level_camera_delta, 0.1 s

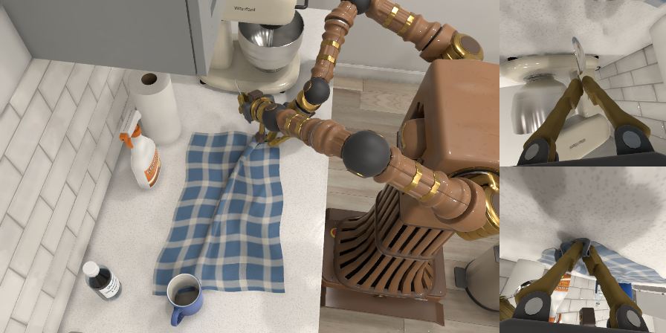R 72 1099 747, -54 81 -23, 38 0 -93, 2. L -10 1007 829, -38 55 74, -89 0 -46, 1. Camera 1118, 0 86 51, 100 0 0

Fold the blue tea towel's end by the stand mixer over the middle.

R500501500500500500503 L490484473504495502499
